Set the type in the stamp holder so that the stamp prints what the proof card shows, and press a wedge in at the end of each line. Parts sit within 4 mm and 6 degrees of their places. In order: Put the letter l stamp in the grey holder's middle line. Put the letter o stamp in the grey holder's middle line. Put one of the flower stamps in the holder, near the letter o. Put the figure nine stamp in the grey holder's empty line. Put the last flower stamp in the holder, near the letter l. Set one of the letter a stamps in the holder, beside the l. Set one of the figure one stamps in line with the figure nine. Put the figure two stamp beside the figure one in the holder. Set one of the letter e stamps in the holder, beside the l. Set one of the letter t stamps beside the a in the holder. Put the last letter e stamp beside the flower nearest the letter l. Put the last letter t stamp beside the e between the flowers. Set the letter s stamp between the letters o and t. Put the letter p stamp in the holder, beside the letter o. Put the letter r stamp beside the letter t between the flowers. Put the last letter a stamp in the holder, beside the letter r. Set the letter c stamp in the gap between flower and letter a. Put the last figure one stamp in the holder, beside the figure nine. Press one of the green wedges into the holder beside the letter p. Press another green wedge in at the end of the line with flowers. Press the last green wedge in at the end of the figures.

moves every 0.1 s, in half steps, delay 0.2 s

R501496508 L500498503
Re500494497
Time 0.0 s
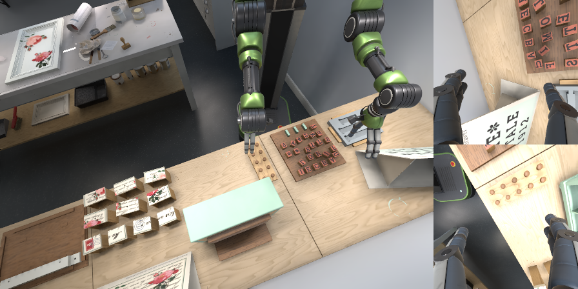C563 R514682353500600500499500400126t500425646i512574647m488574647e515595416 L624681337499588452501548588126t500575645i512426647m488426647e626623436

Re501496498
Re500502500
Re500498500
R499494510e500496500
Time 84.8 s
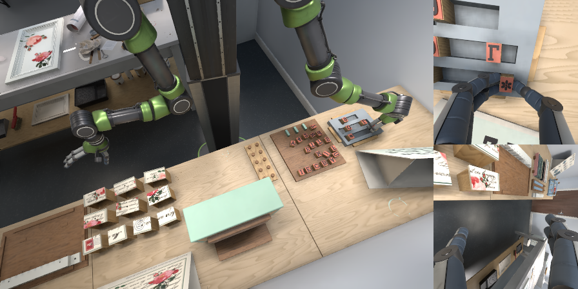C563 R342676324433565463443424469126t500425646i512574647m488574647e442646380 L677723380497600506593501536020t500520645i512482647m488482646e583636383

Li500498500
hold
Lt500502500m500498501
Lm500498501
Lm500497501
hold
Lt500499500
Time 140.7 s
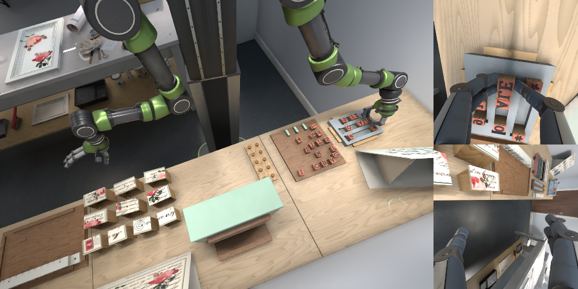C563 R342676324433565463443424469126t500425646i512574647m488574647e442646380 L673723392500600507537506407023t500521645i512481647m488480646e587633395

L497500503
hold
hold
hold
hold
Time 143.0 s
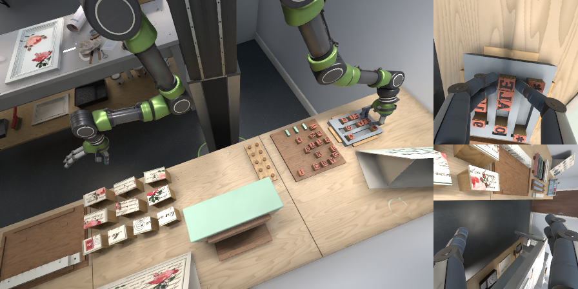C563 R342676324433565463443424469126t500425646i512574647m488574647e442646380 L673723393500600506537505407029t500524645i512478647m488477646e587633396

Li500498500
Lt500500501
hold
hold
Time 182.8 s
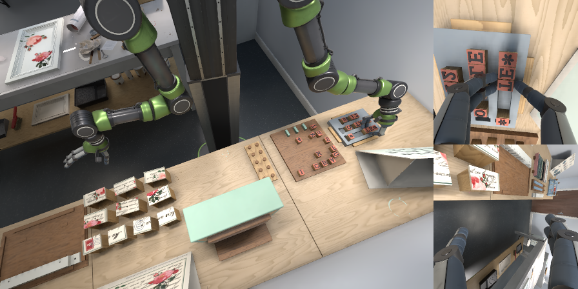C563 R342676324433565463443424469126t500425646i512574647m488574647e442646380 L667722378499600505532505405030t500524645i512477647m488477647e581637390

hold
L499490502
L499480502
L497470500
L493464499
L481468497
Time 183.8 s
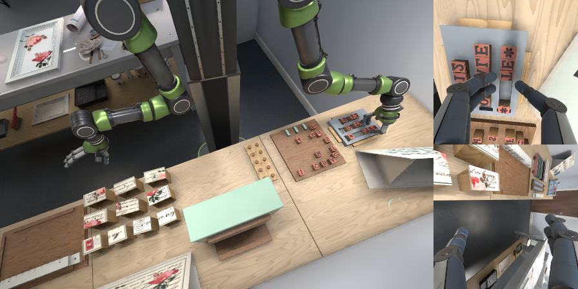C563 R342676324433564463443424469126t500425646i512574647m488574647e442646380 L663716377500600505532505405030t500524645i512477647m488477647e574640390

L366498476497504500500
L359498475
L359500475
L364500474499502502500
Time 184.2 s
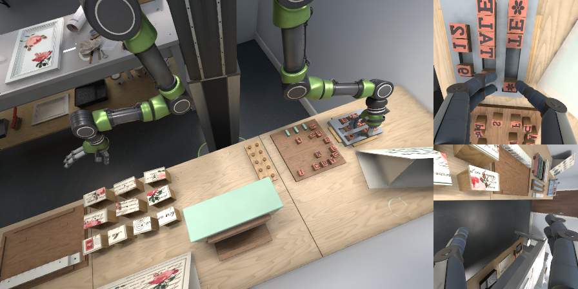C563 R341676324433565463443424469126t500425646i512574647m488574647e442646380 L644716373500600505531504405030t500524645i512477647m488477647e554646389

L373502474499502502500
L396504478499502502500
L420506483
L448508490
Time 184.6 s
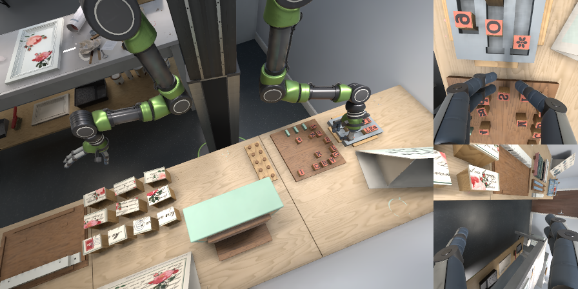C563 R341676324433565463443424469126t500425646i512574647m488574647e442646380 L622717368500600504529504404030t500524645i512477647m488477647e534648390

L471508494
hold
hold
hold
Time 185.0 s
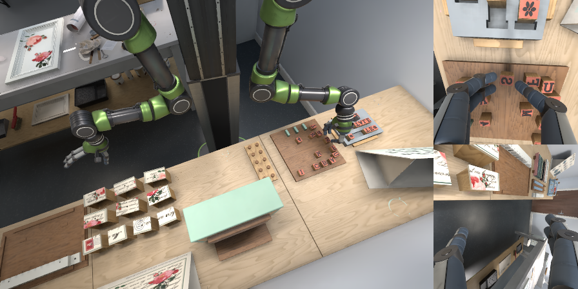C563 R341676324433565463443424469126t500425646i512574647m488574647e442646380 L617718367499600504529504404030t500524645i512477647m488477647e528647390

hold
hold
hold
L500500503
hold
hold
L502500501
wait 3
L498506499502502501500
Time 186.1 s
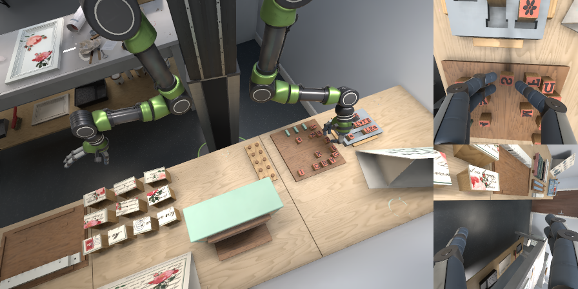C563 R341676324433565463443424469126t500425646i512574647m488574647e442646380 L617718367499600504529504404030t500524645i512477647m488477647e528647390

L495514496504502501500
L495522496
L495524496503500503500
L497524497502500501500
L498520499
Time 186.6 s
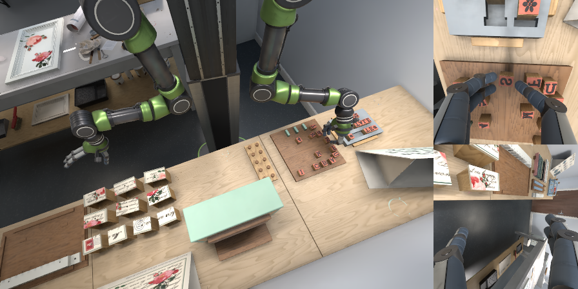C563 R341676324433565463443424469126t500425646i512574647m488574647e442646380 L617720367499600506528506404030t500524645i512477647m488477647e529647390

hold
hold
hold
hold
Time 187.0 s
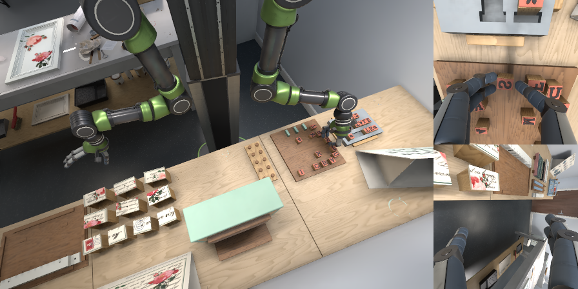C563 R341676324433565463443424469126t500425646i512574647m488574647e442646380 L616723366498600506528506404030t500524645i512477647m488477647e529647390

Lt500496500i500506500m500505500
hold
Lt500496500i500506499m500505500
Lt500499500i500502499m500501500
Lt500496499i500504499m500503499
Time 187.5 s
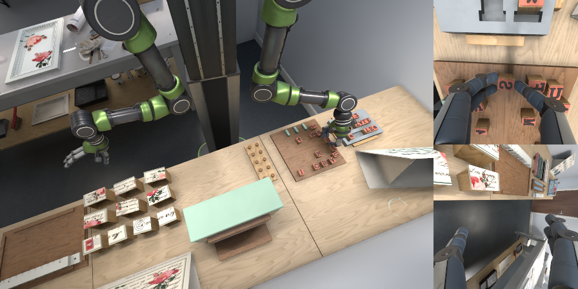C563 R341676324433565463443424469126t500425646i512574647m488574647e442646380 L616723366498600506528506404025t500522645i512480647m488479647e529647390

Lt500492497i500506498m500505498
Lt500491497i500507498m500506498
hold
Li500508498m500507498
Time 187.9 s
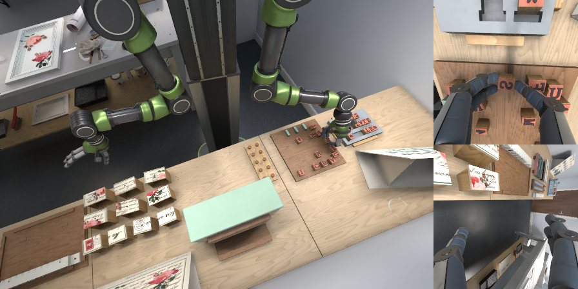C563 R341676324433565463443424469126t500425646i512574647m488574647e442646380 L616723366498600506528506404024t500521645i512481647m488480647e529647390

hold
hold
L499488502
L499476502
L499460502
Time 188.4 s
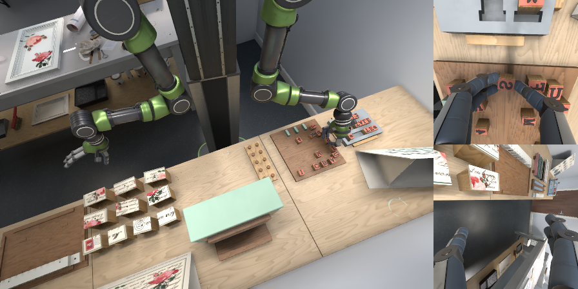C563 R341676324433565463443424469126t500425646i512574647m488574647e442646380 L616723366498600506528506404023t500521645i512481647m488480647e529647390

L500450503
L506450505
L512456508
L533470517500498500500
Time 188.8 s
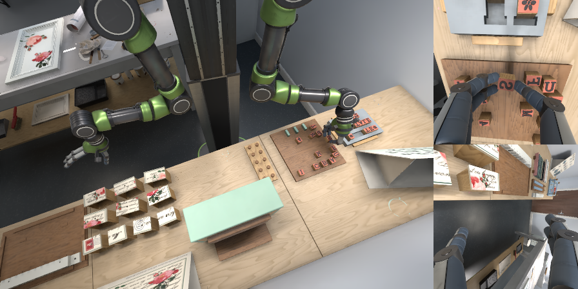C563 R341676324433565463443424469126t500425646i512574647m488574647e442646380 L616716366498600506528506404023t500521645i512481647m488480647e528647390

L555482528500496500500
L586492544500492500500
L610496556500490500500
L625500566502490501500
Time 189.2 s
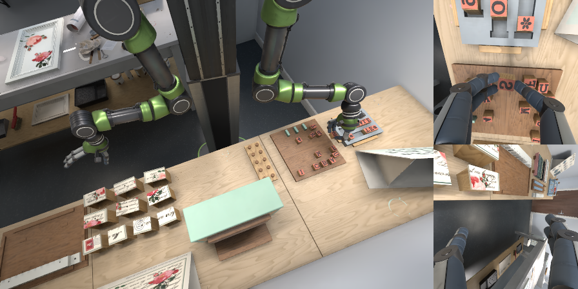C563 R341676324433565463443424469126t500425646i512574647m488574647e442646380 L623712370498600506530506405023t500521645i512481647m488480647e534648390

L625502569502490501500
L612506563500490500500
L592508552501492498500
L563510537501494498500
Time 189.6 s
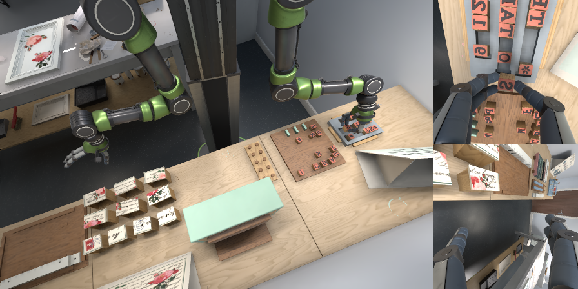C563 R342676324433565463443424469126t500425646i512574647m488574647e442646380 L643713380497600506536507407023t500521645i512481647m488480647e553646390

L537512524
L517512511
L506510505
hold
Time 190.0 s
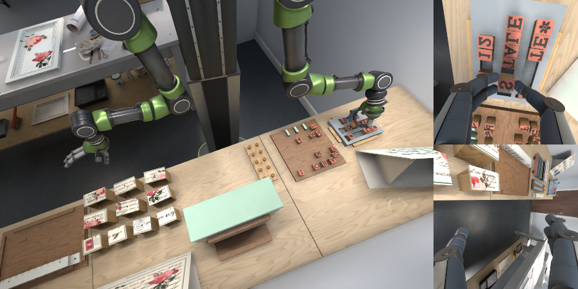C563 R342676324433565463443424469126t500425646i512574647m488574647e442646380 L651715385497600506538507408023t500521645i512481647m488480647e562644391

hold
hold
hold
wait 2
L497498500
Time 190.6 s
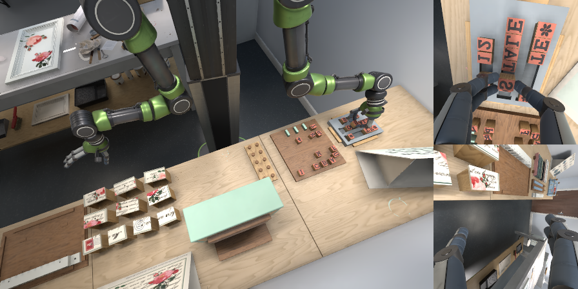C563 R341676324433565463443424469126t500425646i512574647m488574647e442646380 L652716385497600506538507408023t500521645i512481647m488480647e562644391

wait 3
L497500500498500499500
L497500500498498496500
L499502502501498496500
L499504502
L500506500504500498500
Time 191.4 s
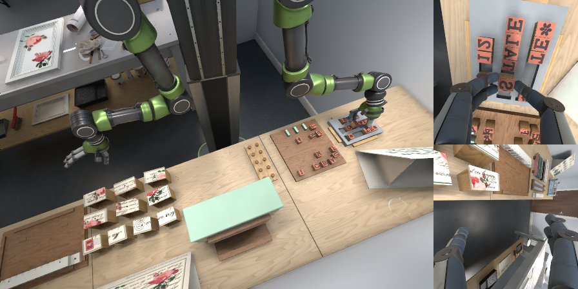C563 R342676324433565463443424469126t500425646i512574647m488574647e442646380 L651716385499600506539506408023t500521645i512481647m488480647e561645391

L498508499504500501500
L498510499506500502500
L498510499509500502500
L500510497510500503500
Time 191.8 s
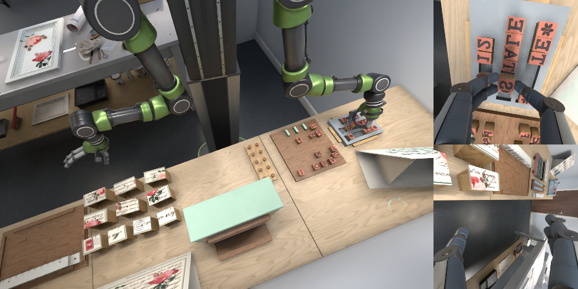C563 R341676324433565463443424469126t500425646i512574647m488574647e442646380 L651718385499600508539508408023t500521645i512481647m488480647e561645391

L500508497513500503500
L501508498510500503500
L501508498
hold
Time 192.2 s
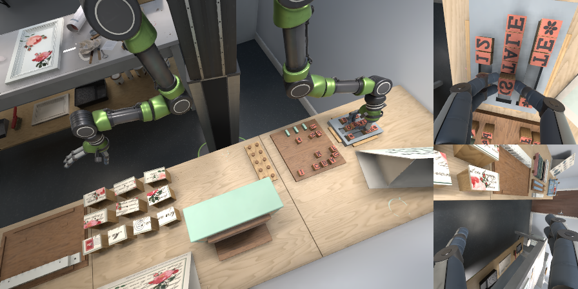C563 R341676324433565463443424469126t500425646i512574647m488574647e442646380 L652719385497599515539515409023t500521645i512481647m488480647e562644390

L500504500
hold
hold
L497500500
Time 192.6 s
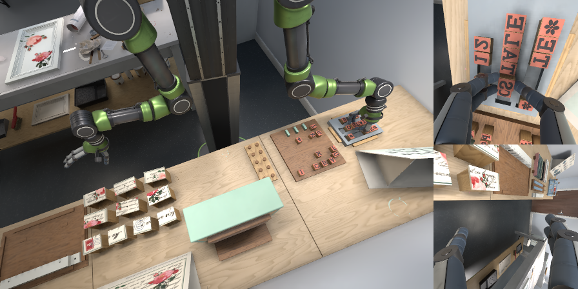C563 R342676324433565463443424469126t500425646i512574647m488574647e442646380 L652720384496599516539516409023t500521645i512481647m488480647e563644390

L499502502496500499500
L497504503493500496500
L498506506488500495500
L496506505487500494500
L498506506488500495500
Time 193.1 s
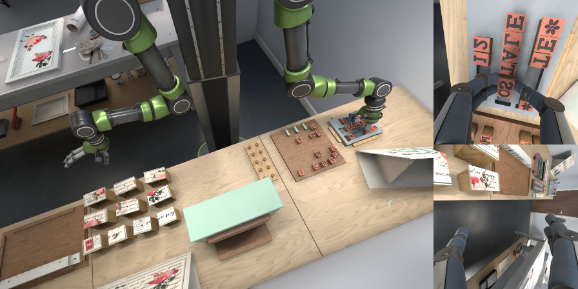C563 R341676324433565463443424469126t500425646i512574647m488574647e442646380 L652721385497599512539513409023t500521645i512481647m488480647e563644390

L498506506490500497500
L499506504
L500504503
hold
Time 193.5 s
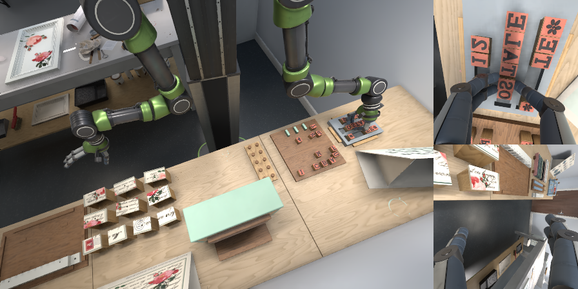C563 R341676324433565463443424469126t500425646i512574647m488574647e442646380 L652722385499600507539506408023t500521645i512481647m488480647e562644391

hold
hold
Lt500494498i500506498m500505498
Lt500498499i500502499m500502499
Lt500501500i500499500m500499500
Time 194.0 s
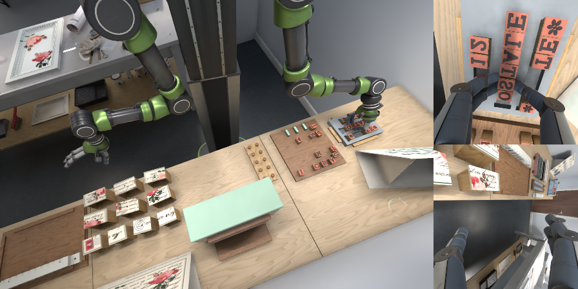C563 R341676324433565463443424469126t500425646i512574647m488574647e442646380 L652723385500600506539506408023t500521645i512481647m488480647e562644391

Lt500502500i500498500m500498500
Lt500503500i500497500m500497500
Lt500502500
Lt500501500i500496500m500498500
Li500497500
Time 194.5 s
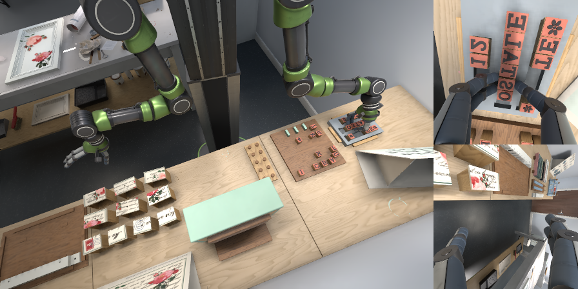C563 R341676324433565463443424469126t500425646i512574647m488574647e442646380 L652723385500600506539506408029t500524645i512479647m488478646e562644391

hold
Li500500499
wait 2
L499490502
L497480500
L497468500
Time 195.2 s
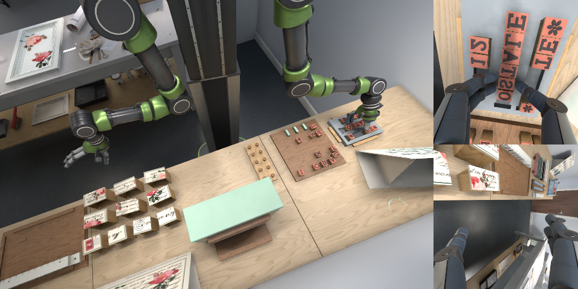C563 R341676324433565463443424469126t500425646i512574647m488574647e442646380 L652723385500600506539506408031t500525645i512476646m488477647e562644391

L496464499
L484468497
L468478494
L444488492499500502500
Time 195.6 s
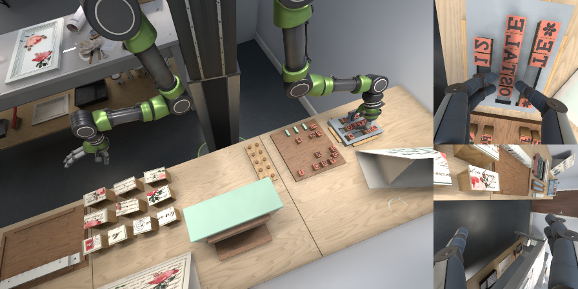C563 R341676324433565463443424469126t500425646i512574647m488574647e442646380 L652718385500600506539506408031t500525645i512476646m488476647e560645391

L422492487
L402496483497500500500
L387498478497502500500
L380498477
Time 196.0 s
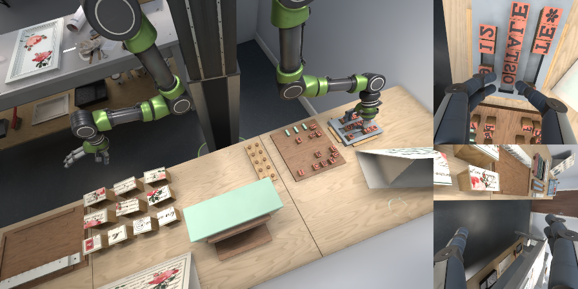C563 R342676324433565463443424469126t500425646i512574647m488574647e442646380 L643716383499600506539506408031t500525645i512476646m488476647e550647390

L379498476
L384502476499502502500
L393506478
L410508482497500503500
